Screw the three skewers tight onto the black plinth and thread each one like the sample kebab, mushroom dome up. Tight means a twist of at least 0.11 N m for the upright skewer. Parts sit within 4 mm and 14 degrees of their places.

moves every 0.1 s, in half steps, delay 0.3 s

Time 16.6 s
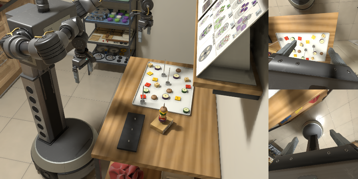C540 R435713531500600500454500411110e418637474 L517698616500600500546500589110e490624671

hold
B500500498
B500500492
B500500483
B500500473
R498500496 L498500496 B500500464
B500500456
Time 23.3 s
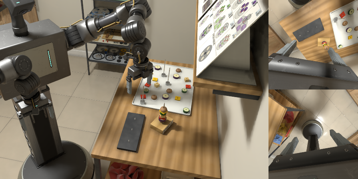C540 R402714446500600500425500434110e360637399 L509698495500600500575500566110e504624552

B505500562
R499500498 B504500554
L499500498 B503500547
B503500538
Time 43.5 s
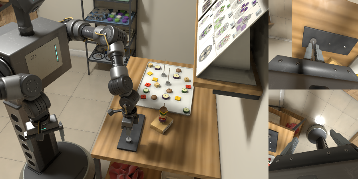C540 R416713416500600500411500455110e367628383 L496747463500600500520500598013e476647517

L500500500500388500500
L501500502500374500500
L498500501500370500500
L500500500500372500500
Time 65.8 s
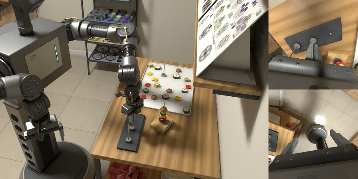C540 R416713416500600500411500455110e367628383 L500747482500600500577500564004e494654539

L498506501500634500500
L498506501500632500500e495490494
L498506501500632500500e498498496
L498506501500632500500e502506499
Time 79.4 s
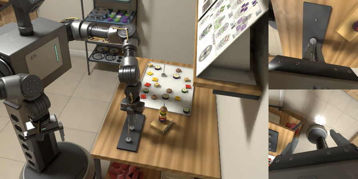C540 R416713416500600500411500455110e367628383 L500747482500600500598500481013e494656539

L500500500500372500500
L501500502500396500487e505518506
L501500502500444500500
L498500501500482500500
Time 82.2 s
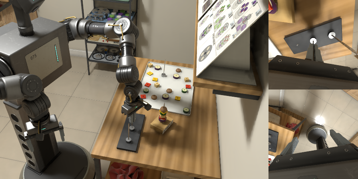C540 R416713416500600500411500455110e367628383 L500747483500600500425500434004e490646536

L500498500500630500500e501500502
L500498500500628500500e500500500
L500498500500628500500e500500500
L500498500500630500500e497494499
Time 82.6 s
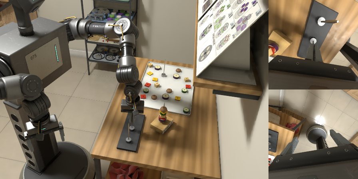C540 R416713416500600500411500455110e367628383 L500747483500600500401500516004e490647536

L500498500500628500500e497492497
L499498498500628500500
L498498501500628500500
L498498501500604500500
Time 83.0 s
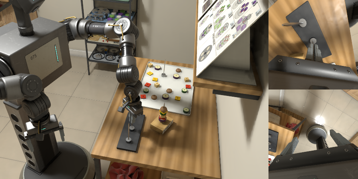C540 R416713416500600500411500455110e367628383 L500747483500600500449500586004e490647536

L498498501500556500500
hold
hold
hold
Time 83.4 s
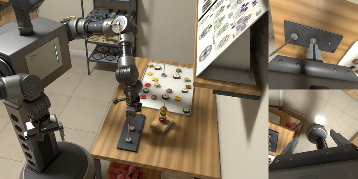C540 R416713416500600500411500455110e367628383 L500747482500600500523500597004e488643534

L498498501500500500514
L498498501500500500510
hold
L500498500
L502500499500478500526
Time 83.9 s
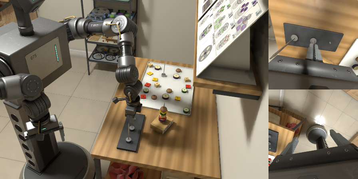C540 R416713416500600500411500455110e367628383 L500747482500600500525500597004e488642534

L502500499500442500500
L500500500500412500500
L501500502500398500500
L498500501500398500500
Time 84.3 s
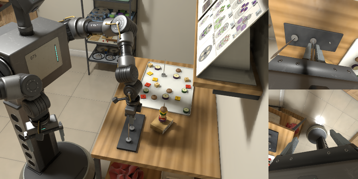C540 R416713416500600500411500455110e367628383 L500747482500600500521500598020e488642534

L500500500500398500500
L500500500500398500500
L500500500500396500500
L498500501493408503500
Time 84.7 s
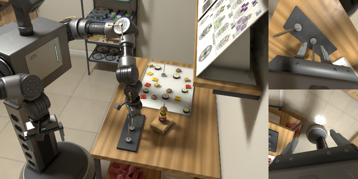C540 R416713416500600500411500455110e367628383 L500747482500600500459500591042e491647536

L497500499482430508500
L497500499470446512500
L499498498463450511500
L499498498459450506500
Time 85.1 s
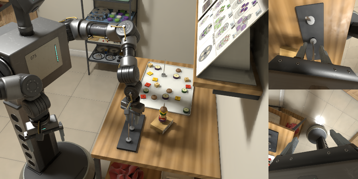C540 R416713415500600500411500455110e367628383 L500747482500600499411500545042e493652539

L501498497459450502500
L500496496460450499500
L503494497462452498500
L502502499465458496500e510536555
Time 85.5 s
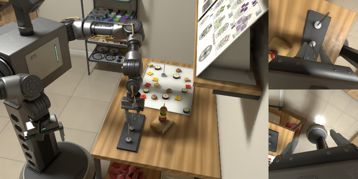C540 R416713416500600500411500455110e367628383 L500747482498597475401500510042e501658556

L503516501476470496500
L503538501485482496500
L502556499
L500562500
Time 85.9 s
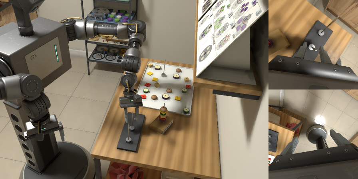C540 R416713416500600500411500455110e367628383 L500746481511587453403500478042e504666571

L500552500500500500500
L500532500500500500460
L500516500500500500460
L498504501500500500460
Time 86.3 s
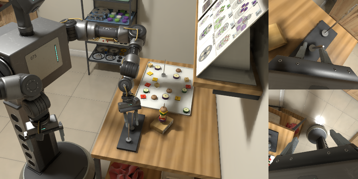C540 R416713416500600500411500455110e367628383 L501756481516584448405500470042e504674574

L498500501500500500461
hold
hold
L500498500500510500500
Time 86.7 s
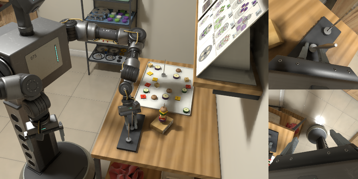C540 R416713416500600500411500455110e367628383 L501760481516584448405500470027e504678573

L498498501500530500500
L498498501500546500500
L498498501500552500500
L498498501500554500500
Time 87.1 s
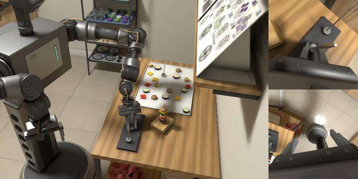C540 R416713416500600500411500455110e367628383 L501760481514584448403500474027e504678574

L498498501499554498500
L498500501499554498500e500480485
L498500501499554498500
L497498499499554498500
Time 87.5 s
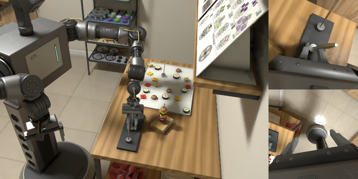C540 R416713416500600500411500455110e367628383 L500760481495584446400499509027e504677576

L497498499499554498500
L498498501500544500500
hold
L501498502501508497500
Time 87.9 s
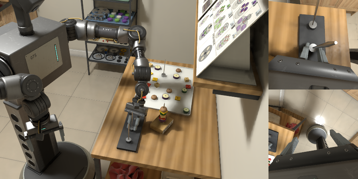C540 R416713416500600500411500455110e367628382 L500760481476584450410500543027e504674572

hold
hold
L501498502500500500515
hold
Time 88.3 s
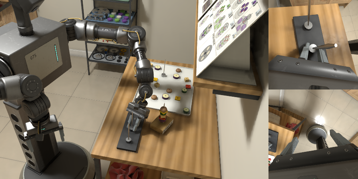C540 R416713415500600500411500455110e367628382 L499760481469584455417500556027e504672567

hold
hold
L501498502
L508482512
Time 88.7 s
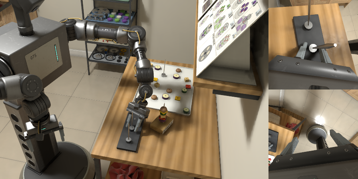C540 R416713416500600500411500455110e367628382 L500760481469584455417500556042e504672567

L517462527
L533444553501498497500
L542442575504494498500
L547452597507486497500
L545466607513480494482
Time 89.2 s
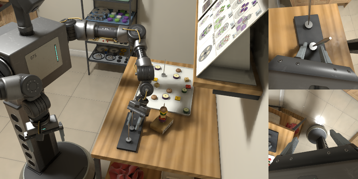C540 R416714415500600500411500455110e367628382 L501757484470584455417500556042e504669570

L546476613515476493500
L546478613515474493500
L547478615515474493500
L546476613515476495500
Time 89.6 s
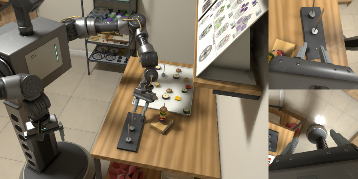C540 R416713416500600500411500455110e367628382 L510747501476587456413500549042e504661585

L546476613516476497500e478470567
L544476614518474496500e477468559
L544476614518474496500e476474557
L544476614516476497500e476478553
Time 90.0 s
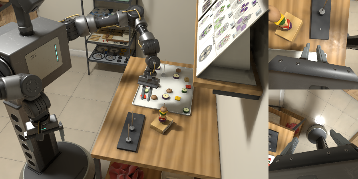C540 R416713416500600500411500455110e367628382 L519743523487591462406500533024e501656602

L547476615516476497500e479494550
L547476615517476499500e481498544
L545476616517474499500e482494537
L544476614517474499500
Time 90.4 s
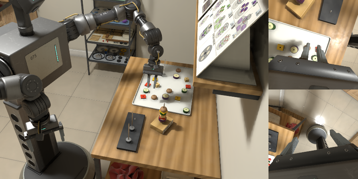C540 R416713416500600500411500455110e367628383 L528738545495595470401500516024e496651614

L544476614518474501500
L542476615518476501500
L544474614519476502500
L544476614517476503500
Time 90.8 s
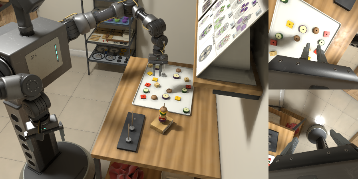C540 R416713416500600500411500455110e367628383 L537733568500598480400500499024e492650622

L542476610517476503500
L539480603516478501500
L530492579513482500500
L519504551510488502500
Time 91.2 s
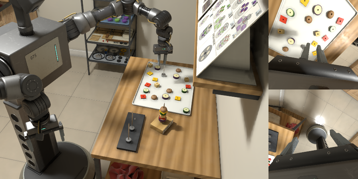C540 R416713416500600500411500455110e367628383 L545728591501600491402499482024e491647624

L511508524
hold
hold
hold
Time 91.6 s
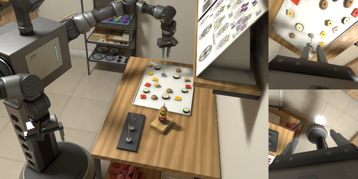C540 R416713416500600500411500455110e367628383 L551727607500600499405500470024e492647621

hold
hold
hold
L499502498
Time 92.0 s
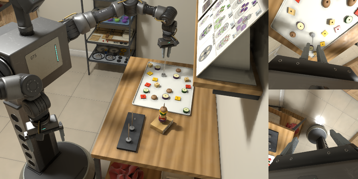C540 R416713416500600500411500455110e367628383 L552727608500600500405500470024e493647620

hold
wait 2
L501524502
L503552503
L503584503
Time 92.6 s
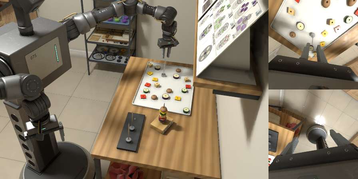C540 R416713416500600500411500455110e367628383 L552727608500600500405500470024e493647620

L503598501
L501588502
L500562500499500498476
L500530500
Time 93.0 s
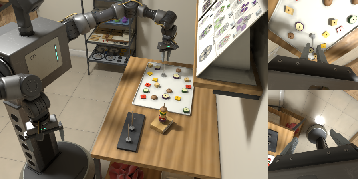C540 R416713416500600500411500455110e367628383 L552736608500600500405500470024e494652620

L497510499
hold
hold
hold
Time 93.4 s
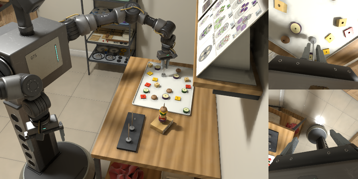C540 R416713416500600500411500455110e367628383 L552750608500600500405500470013e495660620

L500496500
L499476498500498500500
L497456493500492500500
L488446475500472500500
L478452453500450500500
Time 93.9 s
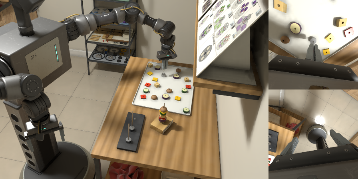C540 R416713416500600500411500455110e367628383 L552750608500600500405500470004e495659620

L469468428500424500500
L464484413500408500500
L461496406499398503500e508498483
L462496403498398501500e510486473
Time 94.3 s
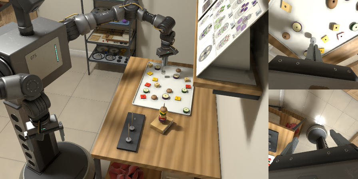C540 R416713416500600500411500455110e367628383 L550741604501600500411500454004e494655622

L460496404498396501500e512484468
L459494402500396500500e512480464
L458494405498398501500e516488457
L461494406498398501500e514482454
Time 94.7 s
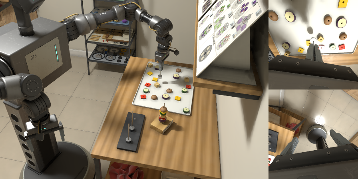C540 R416713416500600500411500455110e367628383 L543739586500600500457500409004e495654619

L460496404498396501500e515484447
L459496407501396502500e515486442
L460494404500398500500e514484436
L460494404500396500500e514492436
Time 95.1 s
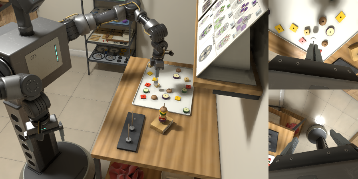C540 R416713416500600500411500455110e367628383 L535738567501600500525500403004e497651612

L461496406498396501500e511488433
L459496407498396501500e509490430
L461496406500396500500e508492421
L460494404500398500500e504490419
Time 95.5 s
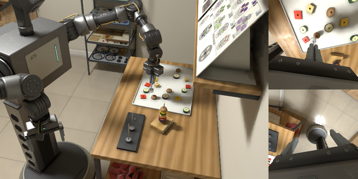C540 R416713416500600500411500455110e367628383 L527737549501600500582500442004e500648599

L461496406498398501500e501494418
L460494404498398501500e499496421
L459496407498398501500e494494417
L461496412500402500500e492496420
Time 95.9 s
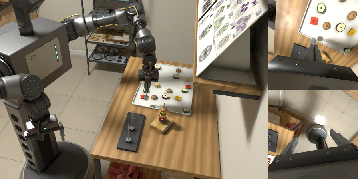C540 R416713416500600500411500455110e367628383 L519736530500600501600500508004e502646585

L468494422500414500500
L472496436500428500500
L481498454500448500500
L487500471500466500500
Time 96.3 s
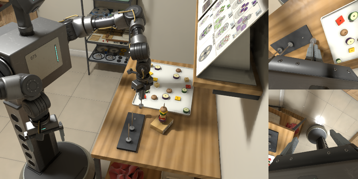C540 R416713416500600500411500455110e367628383 L512735512500600500572500569004e500645568

L493498485498484501500
L498498496
hold
hold
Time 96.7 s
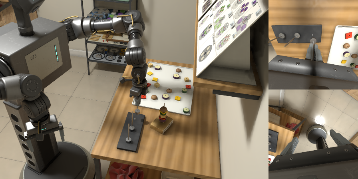C540 R416713415500600500411500455110e367628383 L507735502500600501541500591004e499647559

L500500500
L500502500
L500504500
L500506500
L500506500
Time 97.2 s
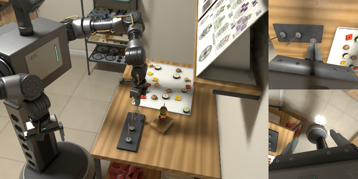C540 R416713416500600500411500455110e367628383 L507735501499600500539500592004e499648559

hold
hold
hold
L491514504
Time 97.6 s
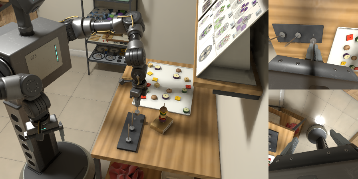C540 R416713416500600500411500455110e367628383 L507736501499600500539500592004e499648559

L484530508
L484540508
L491536504
L496530502
L498524501e501508497
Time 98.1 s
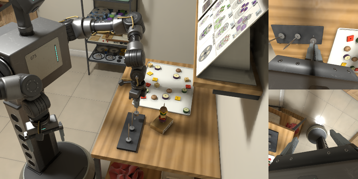C540 R416713416500600500411500455110e367628383 L505739502500600500539500592004e500650559

L500518500
L498516501
hold
hold
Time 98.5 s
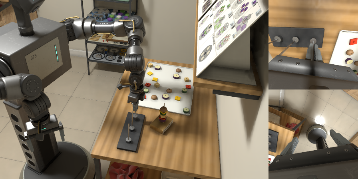C540 R416713416500600500411500455110e367628383 L504745502499600500539500592004e501654559

L500504500500500500500
hold
hold
L500506500500548500500
L500506500500596500500
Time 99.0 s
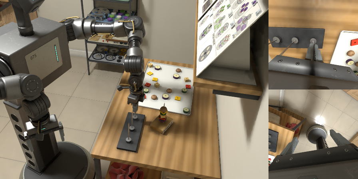C540 R416713416500600500411500455110e367628383 L504747502500600500539500592004e501655559

L500506500500626500500e494478492
L500506500500630500500
L500506500500632500500
L500506500500628500500e491474491
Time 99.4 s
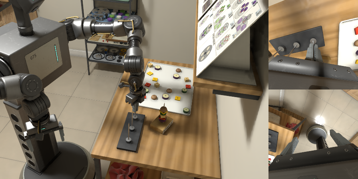C540 R416713416500600500411500455110e367628383 L504747502500600500571500570004e500654558

L499506498500630500500
L499506498500630500500
L499506498500630500500e497496495
L497506499500632500500
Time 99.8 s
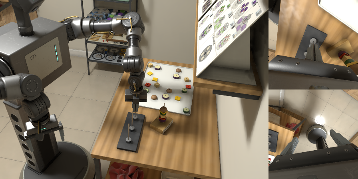C540 R416713416500600500411500455110e367628383 L504747502500600500600500490004e499649556

L498506501500630500500e500500500
L498506501500630500500
L498506501500630500500e503508501
L497506499500630500500
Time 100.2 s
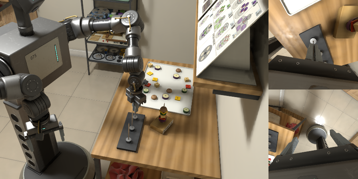C540 R416713416500600500411500455110e367628383 L504747502500600500557500418004e498645555

L498506501500630500500e503508501
L498506501500630500500e502506499
L498506501500630500500e503510503
L498506501500630500500
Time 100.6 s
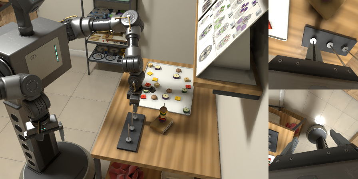C540 R416713416500600500411500455110e367628383 L504747502500600500473500404004e498645555

L498506501500630500500e502508499
L498506501500630500500
L498506501500630500500e503508501
L498506501500632500500
